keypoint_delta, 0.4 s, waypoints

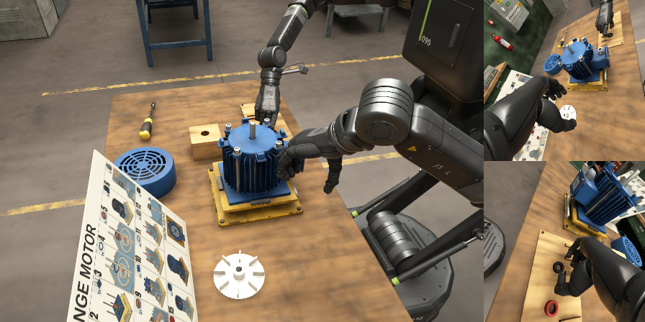R 89 672 980, 1 100 0, -14 0 -99, 23, tips 16 21 106, 16 74 107, 6 43 74, -10 40 66, -21 39 60. L 123 459 503, 0 100 0, 73 0 -69, 59, tips 15 -10 125, 21 -84 126, 4 -84 125, -13 -85 122, -28 -87 109. Base. Camera 702, -1 64 77, 100 1 0

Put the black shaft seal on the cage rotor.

R502528500499500499499500500t500500500i500499500m500500499r500500500l500500500 L500500500503500497496500503t500500500m500500500r500500500 B500500500
